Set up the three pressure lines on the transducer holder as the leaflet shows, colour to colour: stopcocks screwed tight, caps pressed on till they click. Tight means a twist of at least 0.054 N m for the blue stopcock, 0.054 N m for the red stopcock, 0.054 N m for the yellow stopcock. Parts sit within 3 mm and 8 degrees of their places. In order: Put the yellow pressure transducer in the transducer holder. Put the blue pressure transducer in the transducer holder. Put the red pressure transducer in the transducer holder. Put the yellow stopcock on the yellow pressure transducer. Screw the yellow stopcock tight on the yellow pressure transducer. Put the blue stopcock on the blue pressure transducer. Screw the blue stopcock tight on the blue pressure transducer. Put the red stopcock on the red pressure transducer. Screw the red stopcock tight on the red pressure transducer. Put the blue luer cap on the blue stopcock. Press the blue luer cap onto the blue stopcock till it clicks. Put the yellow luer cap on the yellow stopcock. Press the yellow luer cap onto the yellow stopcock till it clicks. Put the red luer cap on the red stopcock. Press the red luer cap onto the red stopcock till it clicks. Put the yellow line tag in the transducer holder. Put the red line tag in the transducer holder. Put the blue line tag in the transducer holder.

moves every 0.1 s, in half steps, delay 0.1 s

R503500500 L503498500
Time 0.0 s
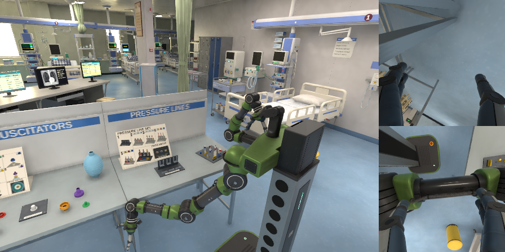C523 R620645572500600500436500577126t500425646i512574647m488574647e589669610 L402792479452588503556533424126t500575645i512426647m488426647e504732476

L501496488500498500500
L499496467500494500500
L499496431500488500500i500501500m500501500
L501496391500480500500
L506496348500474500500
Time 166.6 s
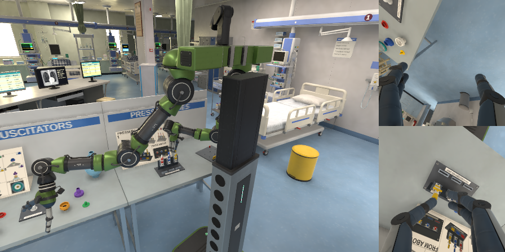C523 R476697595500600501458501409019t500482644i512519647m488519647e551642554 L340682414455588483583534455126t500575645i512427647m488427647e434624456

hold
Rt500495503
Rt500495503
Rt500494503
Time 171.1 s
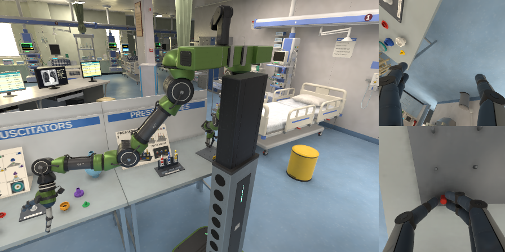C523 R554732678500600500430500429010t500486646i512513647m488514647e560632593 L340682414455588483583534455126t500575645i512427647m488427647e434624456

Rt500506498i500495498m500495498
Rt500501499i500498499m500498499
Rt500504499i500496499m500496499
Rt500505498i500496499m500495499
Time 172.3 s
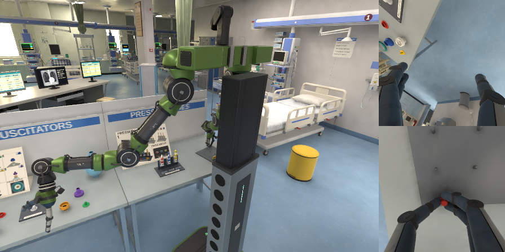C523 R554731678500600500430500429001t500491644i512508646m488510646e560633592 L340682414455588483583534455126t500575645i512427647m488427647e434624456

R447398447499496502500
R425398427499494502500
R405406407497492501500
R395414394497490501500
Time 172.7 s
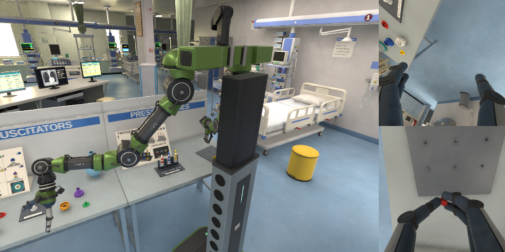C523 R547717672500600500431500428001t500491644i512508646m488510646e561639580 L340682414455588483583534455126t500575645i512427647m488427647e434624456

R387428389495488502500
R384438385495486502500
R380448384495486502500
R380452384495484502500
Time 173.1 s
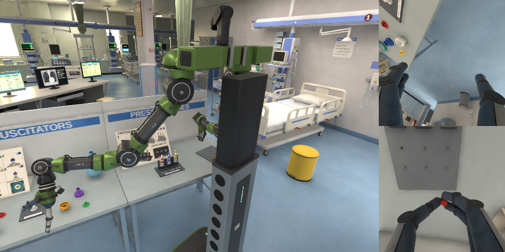C523 R530705656499600499435499424001t500491644i512508646m488510646e560642568 L340682414455588483583534455126t500575645i512427647m488427647e434624456

R380458384494484504500
R377462385496484505500
R377468387494484504500
R374472388497482503500
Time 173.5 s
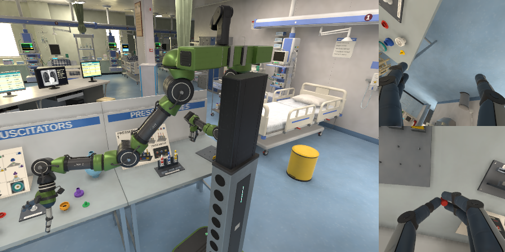C523 R512698639499600497441497419001t500491644i512508646m488510646e559643561 L340682414455588483583534455126t500575645i512427647m488427647e434624456

R377476387495482502500
R377480385497484503500
R376480382496486505500
R373482381496486505500
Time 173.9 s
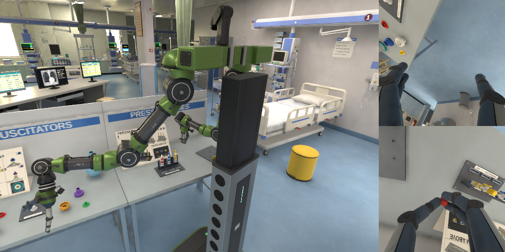C523 R492694622498600496449495414001t500491644i512508646m488510646e555643559 L340682414455588483583534455126t500575645i512427647m488427647e434624456

R373484381497486503500
R374490381495488502500
R380496384497490503500
R386502391
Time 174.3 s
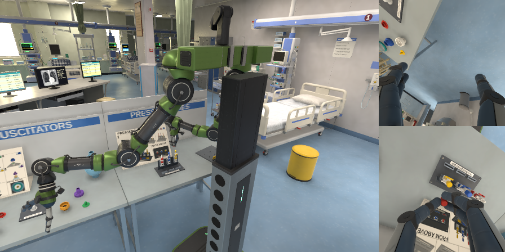C523 R473692604497600494455494411001t500491644i512508646m488511646e546641558 L340682414455588483583534455126t500575645i512427647m488427647e434624456

R403510407
R421516425497498501500
R449522450
R473524471
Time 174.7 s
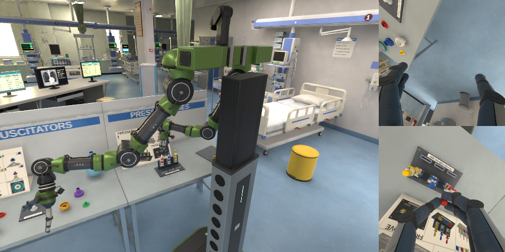C523 R456693588497600493458493410001t500491644i512508646m488511646e535637556 L340682414455588483583534455126t500575645i512427647m488427647e434624456

R492520488
hold
hold
R502502501
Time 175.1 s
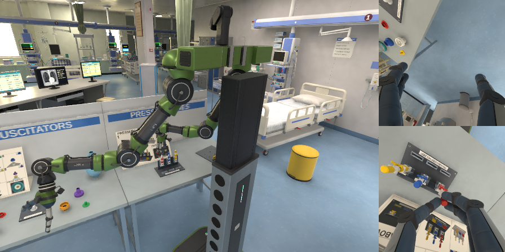C523 R453696585497600492458492410001t500491644i512508646m488511646e532636556 L340682414455588483583534455126t500575645i512427647m488427647e434624456

hold
hold
hold
hold
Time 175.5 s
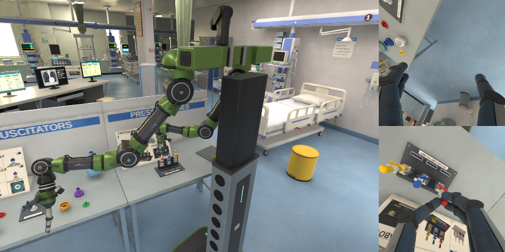C523 R452697585497600492458492410001t500491644i512508646m488511646e532636556 L340682414455588483583534455126t500575645i512427647m488427647e434624456

R504502500502500501500
R506506501504500500500
R507512499
R506514501
R505514498
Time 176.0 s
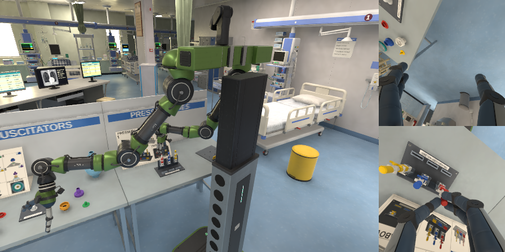C523 R453698585497600494458493409001t500491644i512508646m488511646e532636556 L340682414455588483583534455126t500575645i512427647m488427647e434624456

R505514498
R505512498
R504512500
hold
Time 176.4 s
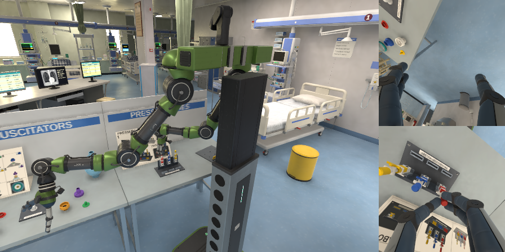C523 R453700585497600494458493409001t500491644i512508646m488511646e533636555 L340682414455588483583534455126t500575645i512427647m488427647e434624456

hold
hold
hold
Rt500502500m500497499
Rt500501500i500499500m500499500
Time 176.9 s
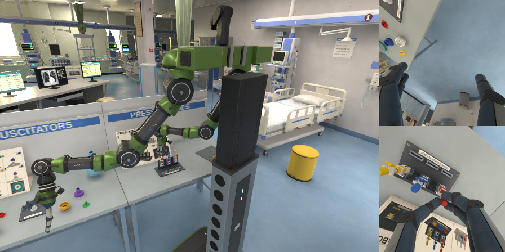C523 R453701585497600494458493409001t500491644i512508646m488510646e533636556 L340682414455588483583534455126t500575645i512427647m488427647e434624456

Rt500499500i500501500m500501500
Rt500498500i500503500m500503500
Rt500496500i500505500m500504500
Rt500493500i500509500m500507500
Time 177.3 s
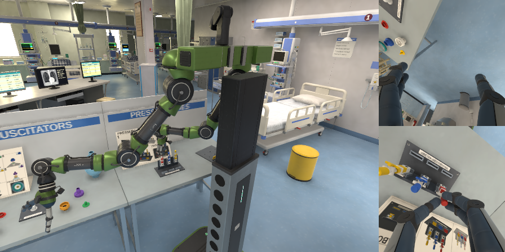C523 R453701585497600494458493409004t500489645i512509645m488512646e533636556 L340682414455588483583534455126t500575645i512427647m488427647e434624456

Rt500487500i500517501m500515500
Rt500488501i500518501m500515500
Ri500511500m500508500
Ri500502500m500501500
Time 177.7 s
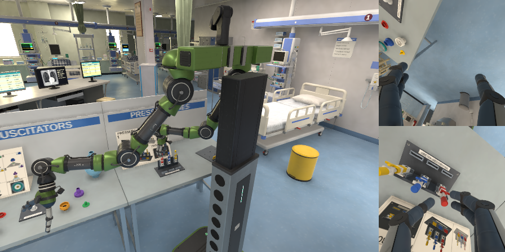C523 R453701585497600494458493409032t500476645i512526646m488527646e533636556 L340682414455588483583534455126t500575645i512427647m488427647e434624456

Rm500498500
R503496499
R503490499503500499500t500501499i500501500m500500501
R501476498508500497500t500505499i500498500m500498500
R499466493511500494500t500503500i500496500m500495500
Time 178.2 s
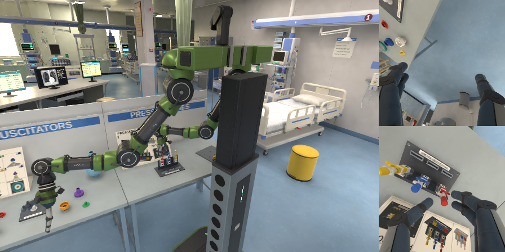C523 R453701585497600495458494409034t500475645i512526646m488526647e533636555 L340682414455588483583534455126t500575645i512427647m488427647e434624456

R492464483
R490472476506500496500t500502500i500496500m500495500
R488484471t500501500i500501500m500499500
R491494475t500504499i500498500m500498499
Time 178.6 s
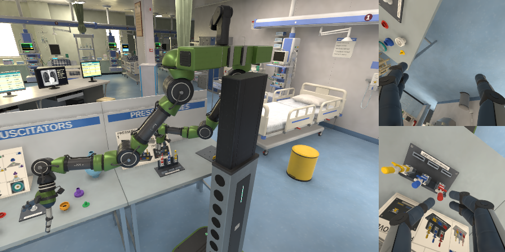C523 R452696583500600499458499409025t500478645i512522646m488521647e531636554 L340682414455588483583534455126t500575645i512427647m488427647e434624456

R493498482t500499500i500501500m500499500
Rt500503499i500498499m500497499
Rt500505498i500495499m500495499
Rt500507498m500495499
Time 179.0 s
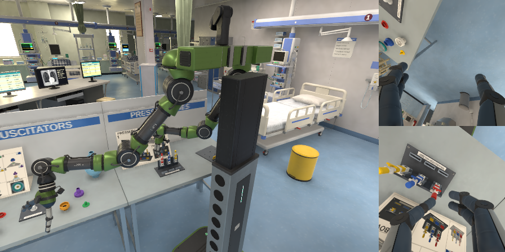C523 R450696580500600500458500409022t500480645i512521646m488519646e529635553 L340682414455588483583534455126t500575645i512427647m488427647e434624456

Rt500498501i500501501m500501501
R503500499i500501501
hold
hold
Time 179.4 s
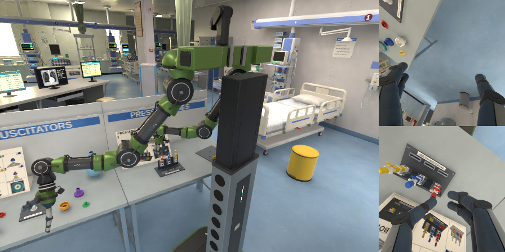C523 R450696580500600500458500409020t500481645i512520646m488518646e529635553 L340682414455588483583534455126t500575645i512427647m488427647e434624456

R503498499
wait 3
R504502502
R504504502
R504508502
R502510501
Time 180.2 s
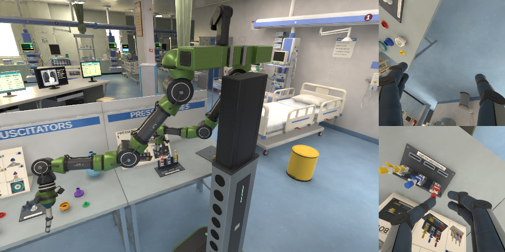C523 R450696580500600500458500409022t500480645i512519646m488518647e529635553 L340682414455588483583534455126t500575645i512427647m488427647e434624456

R502512501
R504514502
R504518502
R504518502t500499501
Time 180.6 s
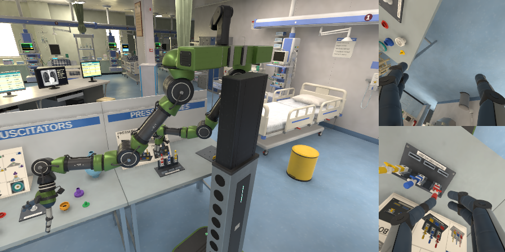C523 R450697580500600500458500409020t500481644i512519646m488518647e529635553 L340682414455588483583534455126t500575645i512427647m488427647e434624456

R504520502
R504518500t500497502
Rt500496503
Rt500495503
Rt500494503
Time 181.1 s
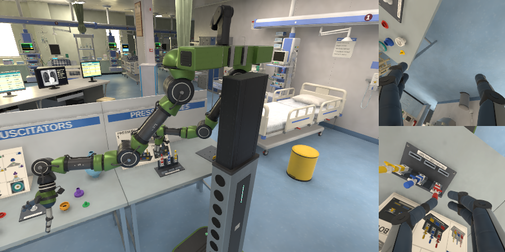C523 R450697580500600501458501409018t500483644i512519646m488518647e528634553 L341682414455588483583534455126t500575645i512427647m488427647e434624456

Rt500493503
Rt500493504
R507518499497498501500t500493504
Rt500492504
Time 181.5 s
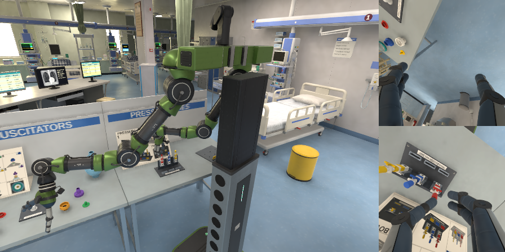C523 R450697580500600501458501409019t500482645i512519646m488518647e528634553 L340682414455588483583534455126t500575645i512427647m488427647e434624456

hold
Rt500492503
R507516499
R505502498t500492503
R509486499t500492503
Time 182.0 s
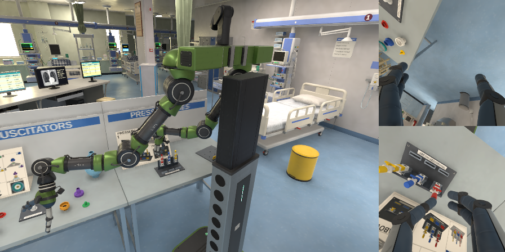C523 R450697580500600501458501409020t500481645i512519646m488518647e528634553 L341682414455588483583534455126t500575645i512427647m488427647e434624456

R524474506
R547464518
R583464531t500502499
R616474543500502500500t500503497i500502500m500503500
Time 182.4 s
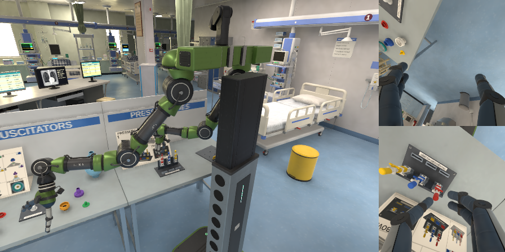C523 R452694581500600500458500409028t500474648i512519646m488518647e531636553 L340683414455588483583533455126t500575645i512427647m488427647e434624456

R644486555500504500500
R661496562500506500500t500500498i500503500m500504500
R669504568500506500500t500497500i500505500m500505500
R674508567501508498500t500496500
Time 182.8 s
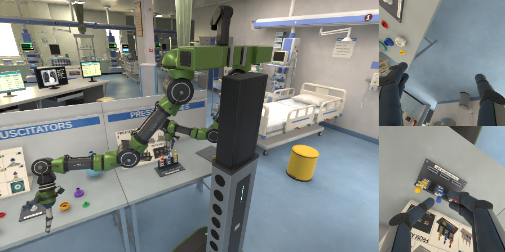C523 R471691588499600500457499410027t500477645i512521646m488521647e548642553 L340682414455588483583534455126t500575645i512427647m488427647e434624456

R673514569501508498500t500494500i500506500m500506500
R670520570501508498500t500496500i500504500m500504500
R671524568501510498500t500494500i500506500m500506500
R670528566503510499500t500496500i500504500
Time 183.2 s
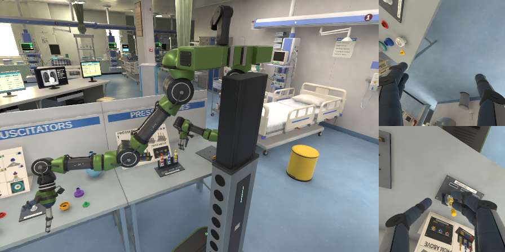C523 R497693599499600499454499411038t500471645i512527646m488527647e568645549 L340682414455588483583534455126t500575645i512427647m488427647e434624456

R671532564503510499500i500504500
R671538564503508499500i500502500m500502500
R670546566502508501500t500499500
R665554566502508501500
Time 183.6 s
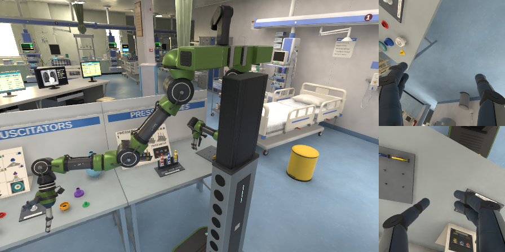C523 R523698609500600499449499414046t500468645i512532646m488531647e581644540 L340682414455588483583534455126t500575645i512427647m488427647e434624456

R661566562
R650576555503506499500
R625588544
R594592535
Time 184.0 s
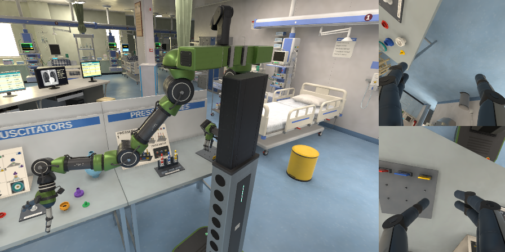C523 R547707619499600499446499416047t500467645i512532646m488532647e581643530 L340682414455588483583534455126t500575645i512427647m488427647e434624456

R558582522
R531564513
R515540506
R507524503
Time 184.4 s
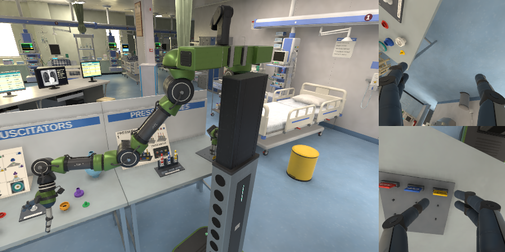C523 R559719623499600500445499416047t500467645i512532646m488532647e578643530 L340682414455588483583534455126t500575645i512427647m488427647e434624456

hold
hold
R502502501
hold
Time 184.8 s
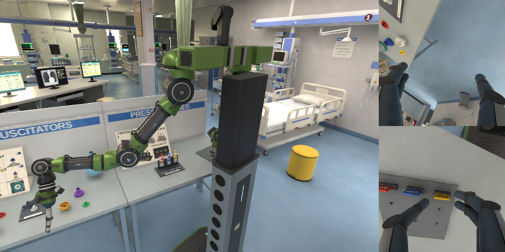C523 R559722624500600500445500416047t500467645i512532646m488532647e577643530 L340682414455588483583534455126t500575645i512427647m488427647e434624456

hold
R504510502498502499500
R506520501t500504500i500496500m500496500
R506526501t500503500i500498500m500497500
R506528501500502500500i500497500m500497500
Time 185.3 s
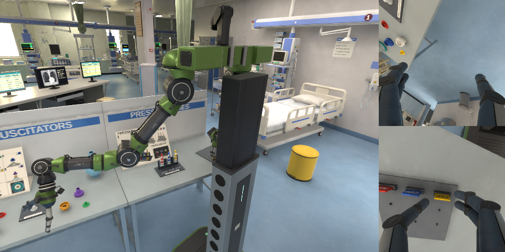C523 R559723624500600500445500417046t500468645i512531646m488531647e577643531 L340682414455588483583534455126t500575645i512427647m488427647e434624456

R504522502t500505500i500495500m500495500
R504516502m500495500
R504510502t500505500i500495500m500495500
Rt500501500i500499500m500499500
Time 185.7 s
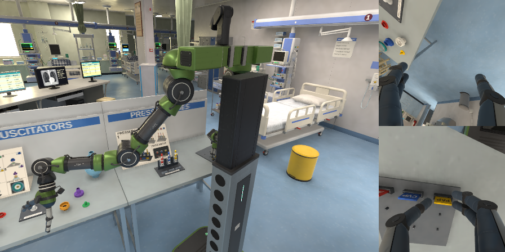C523 R560727624500600500444500417036t500473645i512526646m488526647e577643532 L340682414455588483583534455126t500575645i512427647m488427647e434624456

Rt500503499i500498499m500497499
Rt500503499m500497499
R503500499t500501500m500498500
Rt500502499i500499500m500497499
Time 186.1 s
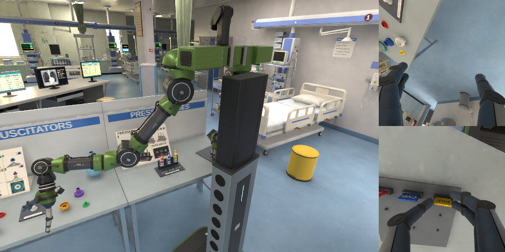C523 R560728624500600500444500417031t500476645i512524646m488525647e576643532 L340682414455588483583534455126t500575645i512427647m488427647e434624456

Rt500502500
Rm500496499
hold
hold
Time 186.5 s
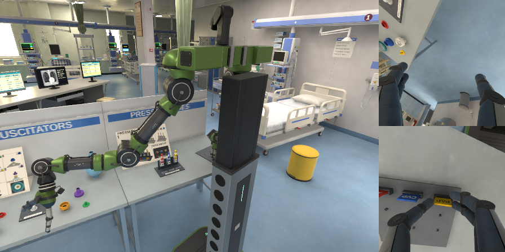C523 R560728624500600500444500417030t500476645i512523646m488525646e576643532 L340682414455588483583534455126t500575645i512427647m488427647e434624456

R502484501
R499468497
R479456489
R452454475
R414458457500504500500
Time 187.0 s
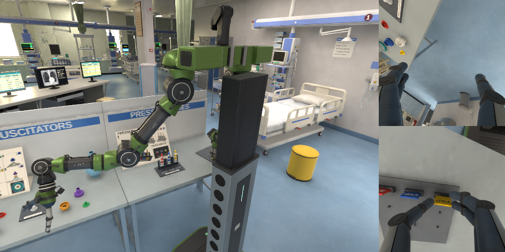C523 R559724624500600500444500417030t500476645i512523646m488525646e577643531 L340682414455588483583534455126t500575645i512427647m488427647e434624456

R383462444500506500500
R359470433499510502500t500503499i500499500m500496499
R346476428499512502500t500504499i500498500m500495499
R339484425499514502500t500505499
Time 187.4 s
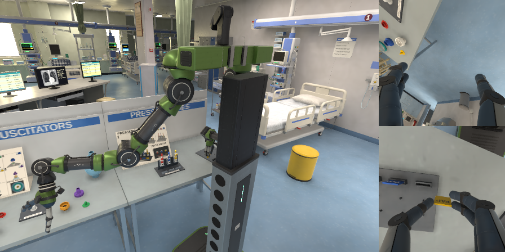C523 R544718616501600500442501418030t500476645i512522646m488525646e582643533 L340682414455588483583534455126t500575645i512427647m488427647e434624456

R338490422497516501500i500498500m500494499
R338496420497516501500
R338498420497516501500t500505499i500498500m500492499
R340504421497514501500
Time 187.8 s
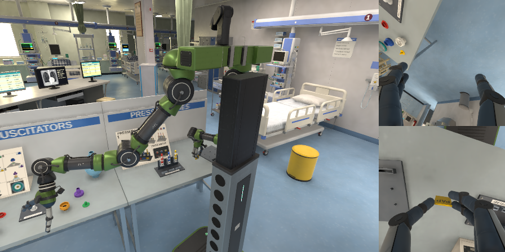C523 R519716605500600501436501423028t500477645i512520646m488525647e578645543 L340682414455588483583534455126t500575645i512427647m488427647e434624456

R346510423497512501500
R365518434497510501500
R389524444t500504499m500493498
R425528462t500503499i500501500
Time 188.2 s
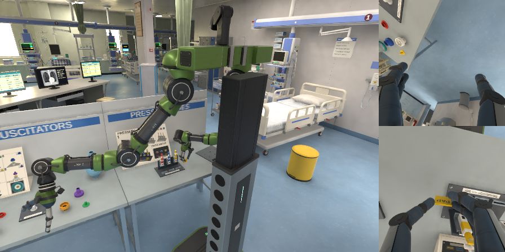C523 R495718594501600501431501428027t500478645i512519646m488525647e563644551 L340682414455588483583534455126t500575645i512427647m488427647e434624456

R458530476t500502499m500494498
R482524486m500494499
R494516493t500503499
Rt500506499i500499500m500493498
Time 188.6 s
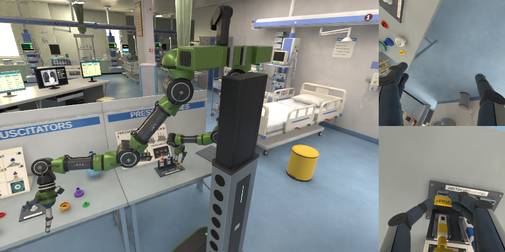C523 R486722589501600500430500429028t500477645i512520646m488525647e553643553 L340682414455588483583534455126t500575645i512427647m488427647e434624456

Ri500498500m500492498
hold
Rt500505499i500499500
Rt500503499i500501500m500493498
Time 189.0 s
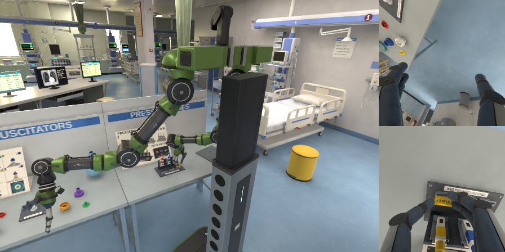C523 R485723588500600500430500429027t500477645i512518646m488525647e553643553 L340682414455588483583534455126t500575645i512427647m488427647e434624456

Rt500502499i500502500m500494498
Rt500501500m500495499
hold
R503500499t500505499i500499500m500493499
R501502498499500502500t500507498m500493498
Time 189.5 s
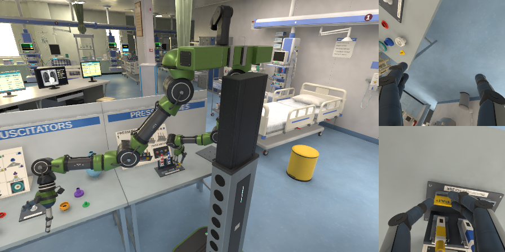C523 R485723588500600500430500429029t500476646i512520646m488525647e553643553 L340682414455588483583534455126t500575645i512427647m488427647e434624456

R501506498498498504500t500506498
R502510496t500505499
R502512496t500503499i500501500m500494498
R501514498499500502500
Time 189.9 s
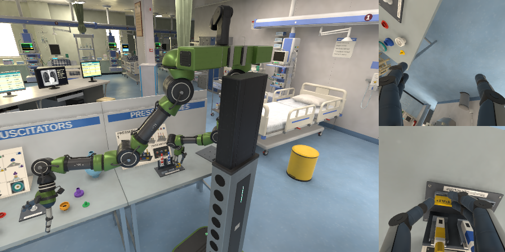C523 R485724588499600499430499428027t500477645i512519646m488525647e553643553 L340682414455588483583534455126t500575645i512427647m488427647e434624456

R501514498
R503514499t500504499m500493499
R503514499t500506499i500498500m500492499
R502510501m500491498
